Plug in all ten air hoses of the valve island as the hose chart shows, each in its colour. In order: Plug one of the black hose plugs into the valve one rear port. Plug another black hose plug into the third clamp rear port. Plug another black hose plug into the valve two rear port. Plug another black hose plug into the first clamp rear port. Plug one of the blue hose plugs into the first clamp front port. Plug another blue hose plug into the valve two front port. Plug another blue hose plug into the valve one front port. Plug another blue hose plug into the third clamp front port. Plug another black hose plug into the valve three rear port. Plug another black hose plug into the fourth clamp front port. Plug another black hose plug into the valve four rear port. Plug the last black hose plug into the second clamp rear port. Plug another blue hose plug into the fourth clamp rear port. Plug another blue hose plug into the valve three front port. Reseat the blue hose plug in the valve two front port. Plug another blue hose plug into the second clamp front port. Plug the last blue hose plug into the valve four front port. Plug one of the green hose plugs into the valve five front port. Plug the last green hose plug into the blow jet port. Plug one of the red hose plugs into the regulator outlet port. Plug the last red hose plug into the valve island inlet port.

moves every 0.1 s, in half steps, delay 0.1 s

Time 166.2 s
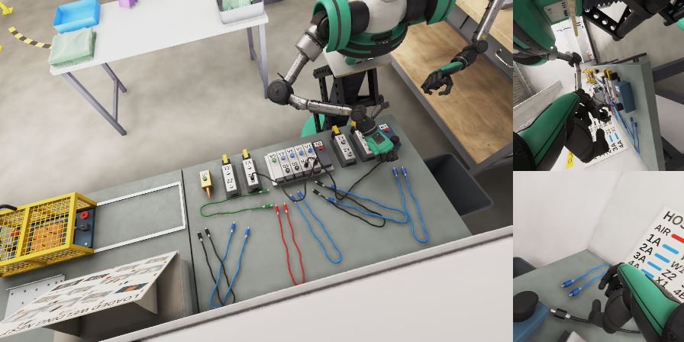C562 R608723381533594487542473413011t517529607i518565608m506543574r490540566l478539559e506696446 L661704439479542412597500477012t517472606i517434608m506456574r490460566l479461559e722634538

R539516531531506517500
R531520530530506518500
R519532521525504515500
R508538509516502509500
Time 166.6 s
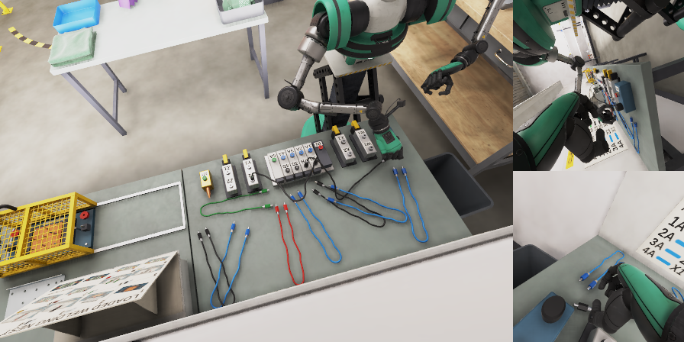C562 R614728387522597506541496409011t517529607i518565608m506543574r490540566l478539559e516698440 L662704439479542412597500477012t517472606i517434608m506456574r490460566l479461559e722634538

R501538502508502504500
R498530501
R498518501
hold
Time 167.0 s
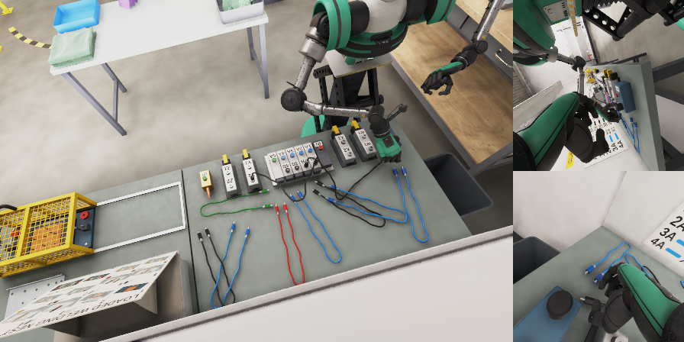C562 R614734388520597509540500408011t517529607i518565608m506543574r490540566l478539559e517699441 L661704439479542412597500477012t517472606i517434608m506456574r490460566l479461559e722634538

R500500500500500500500
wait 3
R500502500
R500506500
R501512502
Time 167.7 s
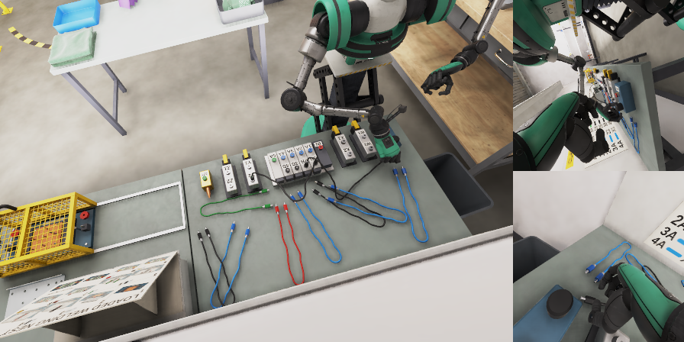C562 R614735388520597509540500408011t517529607i518565608m506543574r490540566l478539559e517700441 L661704439479542412597500477012t517472606i517434608m506456574r490460566l479461559e722634538

R501512502
R502512503
R502510503
R501512502
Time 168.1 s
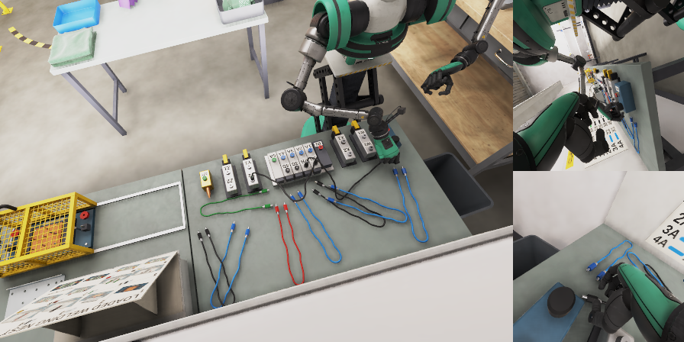C562 R615738388520597509540500408011t517529607i518565608m506543574r490540566l478539559e517700442 L661704439479542412597500477012t517472606i517434608m506456574r490460566l479461559e722634538

R500512500
R500512500
R500512500
R500512500
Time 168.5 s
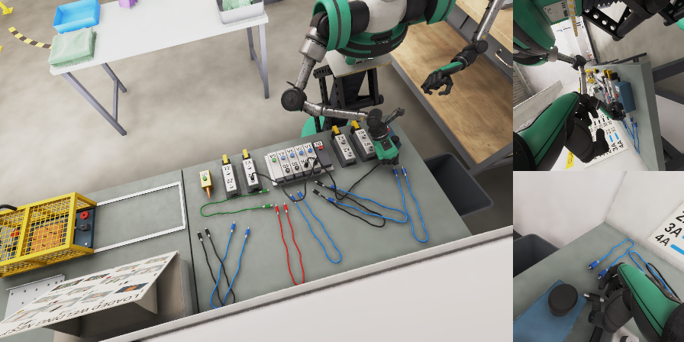C562 R615740388520597509540500408011t517529607i518565608m506543574r490540566l478539559e518701443 L661704439479542412597500477012t517472606i517434608m506456574r490460566l479461559e722634538

R500512500
R500508500
R500504500
hold
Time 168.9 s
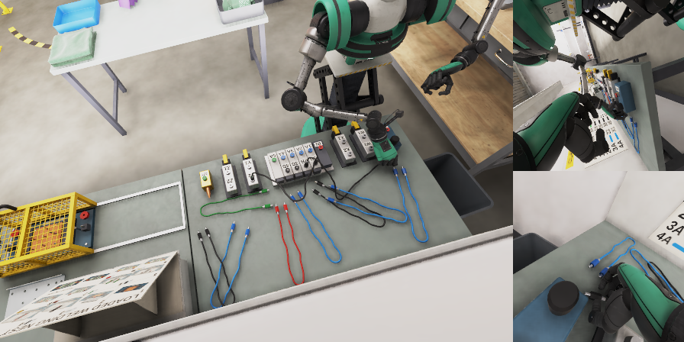C562 R615742388520597509540500408011t517529607i518565608m506543574r490540566l478539559e518701443 L661704439479542412597500477012t517472606i517434608m506456574r490460566l479461559e722634538

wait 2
R500502500
R500504500
R500506500
R498508501
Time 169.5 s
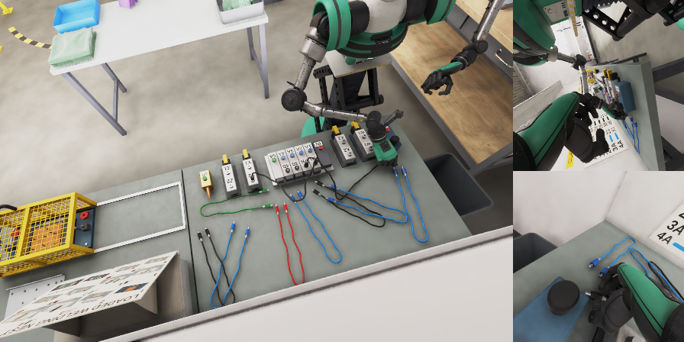C562 R615743388520597509540500408011t517529607i518565608m506543574r490540566l478539559e518702443 L661704439479542412597500477012t517472606i517434608m506456574r490460566l479461559e722634538

R498510501
R498510501
R500510500
R498510501499500498500
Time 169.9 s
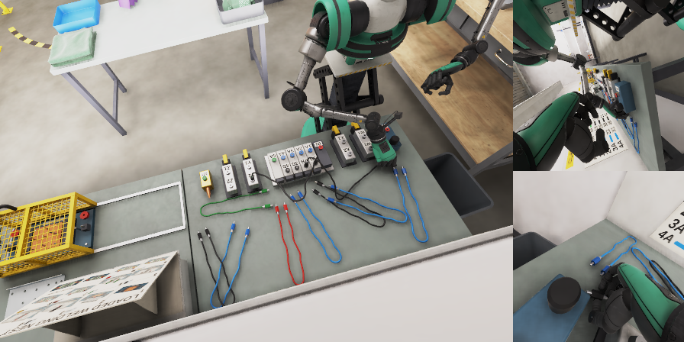C562 R615745388520597509540500408011t517529607i518565608m506543574r490540566l478539559e518702444 L661704439479542412597500477012t517472606i517434608m506456574r490460566l479461559e722634538

R498508501
R498506501
R500504500
R501506502
R500500500
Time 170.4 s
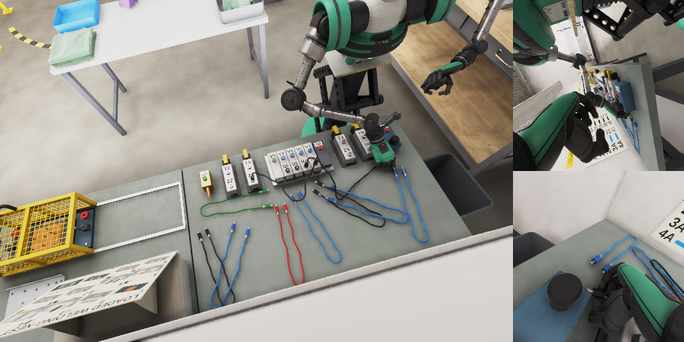C562 R614746388521597508540499408010t517529606i518565608m506543574r490540566l478539559e517702444 L661703439479542412597500477012t517472606i517434608m506456574r490460566l479461559e722634538

hold
hold
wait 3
Rt500505500i500496500
Ri500495500
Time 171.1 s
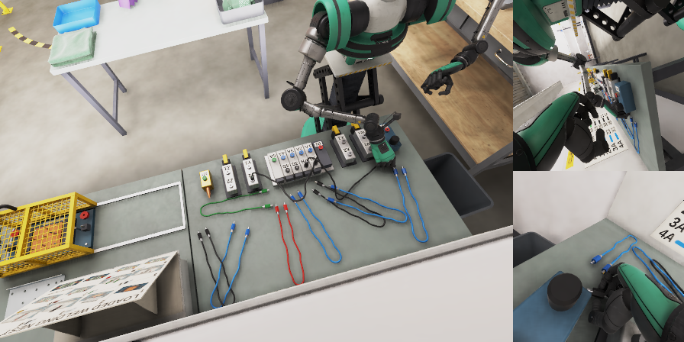C562 R614746388521597509540499408010t517529606i518565608m506543574r490540566l478539559e517702444 L661704439479542412597500477012t517472606i517434608m506456574r490460566l479461559e722634538

Ri500495500
Ri501495500
Rt501502498i501496497m500500499
Rt501508495i502490494m500500497r500500497l501500498
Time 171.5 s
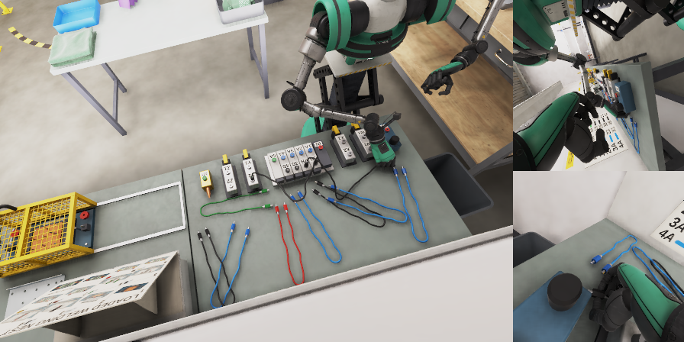C562 R614746388521597509540499408004t517533607i518561608m506543574r490540566l478539559e517702444 L661704439479542412597500477012t517472606i517434608m506456574r490460566l479461559e722634538

Rt502514492i503486491
Rt501515492m500500497r500500497l501500497
Rt501513495i502489496m500500497r500500497l501500497
Rt501507497i500493498m500500497r500500497
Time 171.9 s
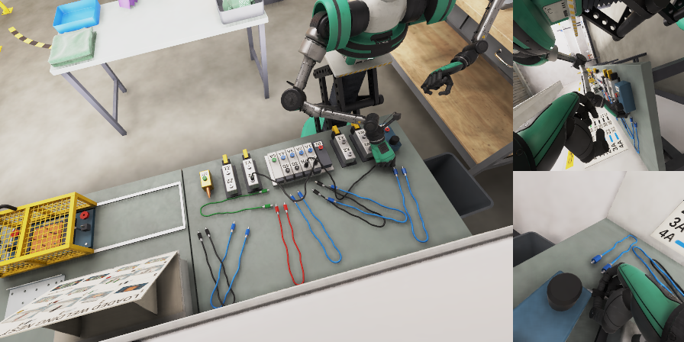C562 R614746388521597509540500408001t518534605i520558606m506543571r490540563l479539557e517702444 L661704439479542412597500477012t517472606i517434608m506456574r490460566l479461559e722634538

Rt501506498i499495499m500500497r500500497l500500498
Rt501506497m500500497r500500497l500500498
R500494500m500500497l500500498
R500488500m500500497r500501497l500501498
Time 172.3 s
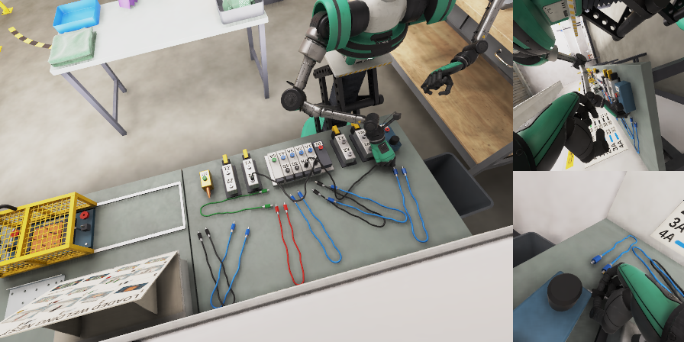C562 R614746388521597509540499408002t518534606i519558607m506543567r490540559l479539554e517702444 L661704439479542412597500477012t517472606i517434608m506456574r490460566l479461559e722634538

R502478499
R502472496m500501498l500501499
R502468496
R501468497m500501498r499501499l500501499
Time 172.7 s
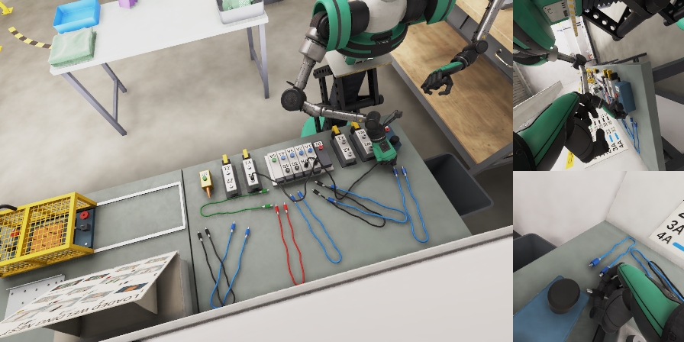C562 R615742388521597509540499408002t518534606i519558607m506544564r491541557l479540552e517701443 L661704439479542412597500477012t517472606i517434608m506456574r490460566l479461559e722634538

R501470497
R499474496
R502480496
R501486497t501507496r500502499l500501499
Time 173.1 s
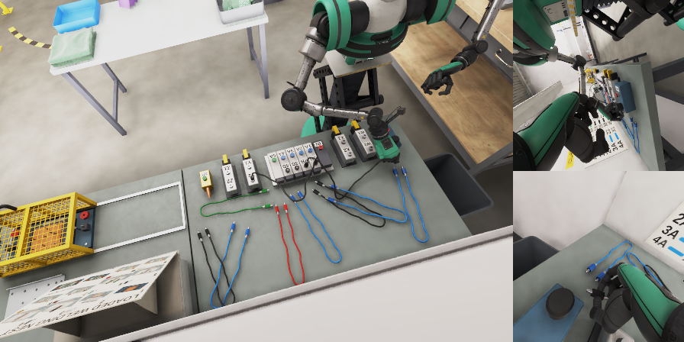C562 R615736387521597508540499408002t518534606i519558607m506545562r490542556l478541551e518700442 L661704439479542412597500477012t517472606i517434608m506456574r490460566l479461559e722634538

R502492499
hold
hold
hold
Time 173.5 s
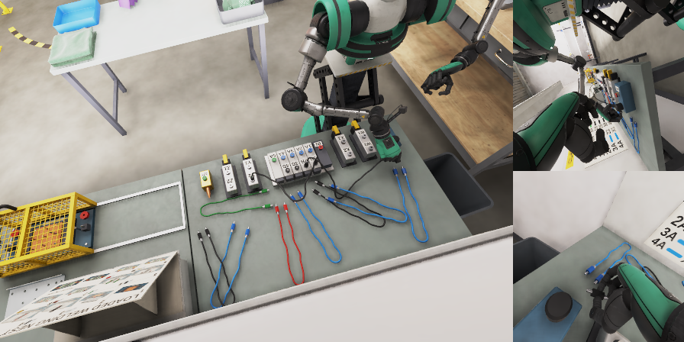C562 R615735387521597509540500408002t518534606i519558607m506545562r490543555l478542550e518700441 L661704439479542412597500477012t517472606i517434608m506456574r490460566l479461559e722634538

hold
hold
hold
R494494487493500500500
R487490475484498499500
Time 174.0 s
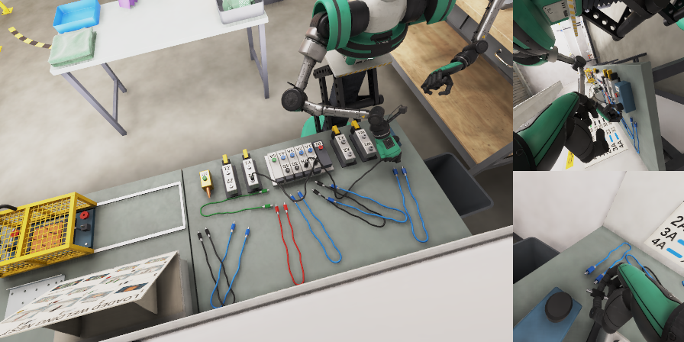C562 R615734386521597507540498408002t518534606i519558607m506545562r490543555l478542550e518700441 L661704439479542412597500477012t517472606i517434608m506456574r490460566l479461559e722634538

R481484462474496498500
R478480457467494498500
R475476454463494499500
R476476458463494499500
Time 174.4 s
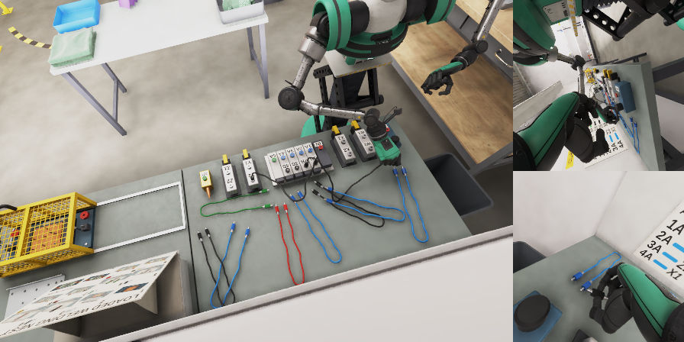C562 R611731377522597488543479412002t518534606i519558607m506545562r490543555l478542550e513698443 L661704439479542412597500477012t517472606i517434608m506456574r490460566l479461559e722634538

R479476466463494499500t501508495i501493496
R479474473464492501500t501507496i501494497
R480474478465490502500
R478470479465488505500t500506497
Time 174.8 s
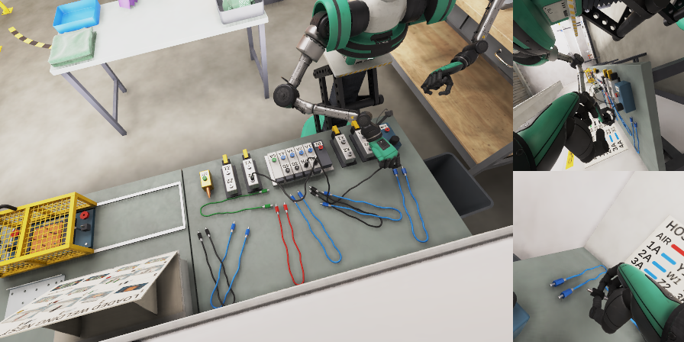C562 R606725370523591465548458423002t519534606i519558607m506545562r490543555l478542550e508697446 L661704439479542412597500477012t517472606i517434608m506456574r490460566l479461559e722634538

R479470480466486507500
R480468482466486507500
R484470487467488506500
R488472494467486506500
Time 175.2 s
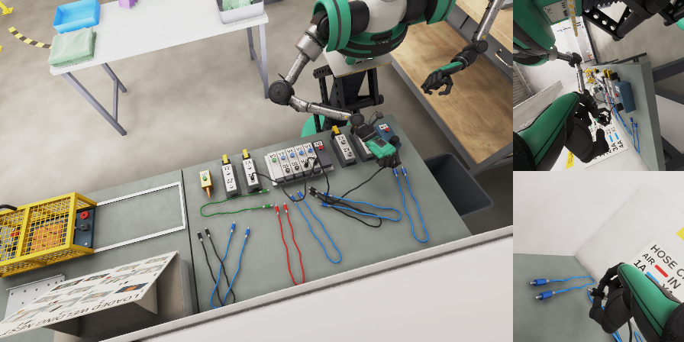C562 R603719366523582447556444439002t519534606i519558607m506545562r490543555l478542550e503695448 L661704439479542412597500477012t517472606i517434608m506456574r490460566l479461559e722634538

R493474497467484508500e482492513
R495476503468484510500
R496476508469484512500
R495476511470482513500
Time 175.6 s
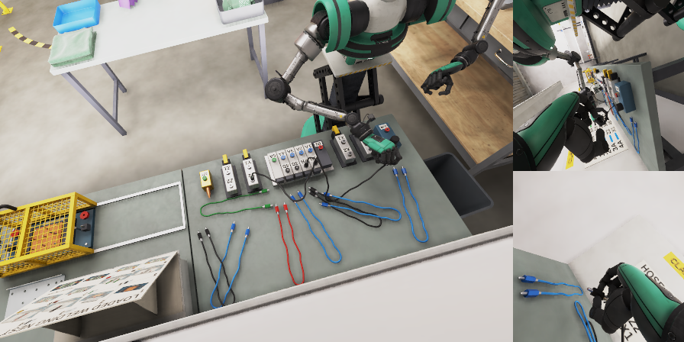C562 R601713366525570433566437459002t519534606i519558607m506545562r490543555l478542550e500693451 L661704439479542412597500477012t517472606i517434608m506456574r490460566l479461559e722634538

R495476511470482513500t500508497i501493498
R494480512472482512500
R495486513472482512500
R492488513470480513500i501492496
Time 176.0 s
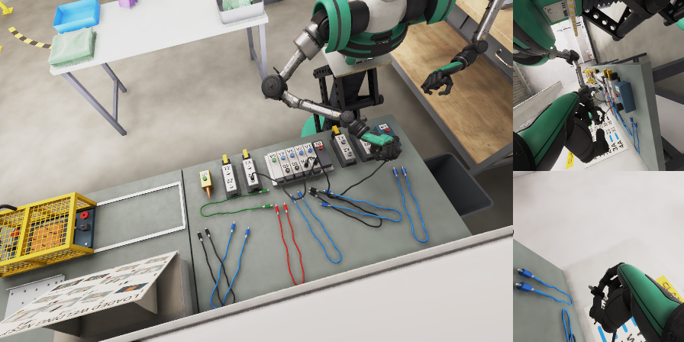C562 R600709368528558423576437481001t519536605i519558609m506545562r490543555l478542550e496691454 L661704439479542412597500477012t517472606i517434608m506456574r490460566l479461559e722634538

R494492516473478514500
R496496519475478517500
R502498523477480519500
R502496528477480519500
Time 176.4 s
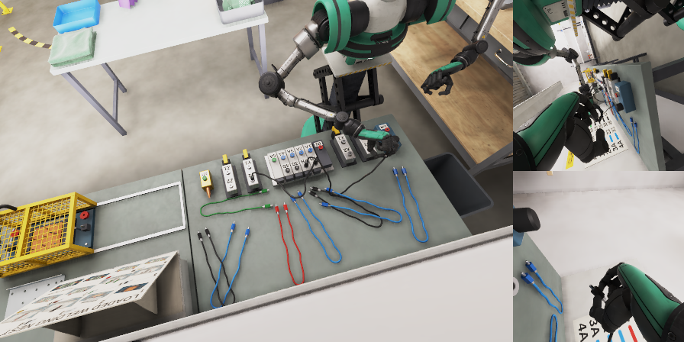C562 R600707371534547418584445503001t519536606i518558609m506545562r490543555l478542550e494690456 L661704439479542412597500477012t517472606i517434608m506456574r490460566l479461559e722634538

R502498530475478517500
R502498530475478517500
R500500532477478519500
R498500533478478520500
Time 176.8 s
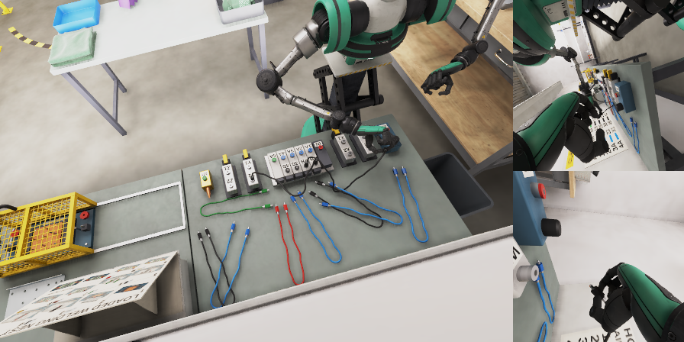C562 R600706377540538417587456522001t519536606i518558609m506545562r490543555l478542550e492689458 L661704439479542412597500477012t517472606i517434608m506456574r490460566l479461559e722634538

R495504535480476521500
R495506538482476520500
R492510542483476521500t499507497i502491495
R492516545482476523500
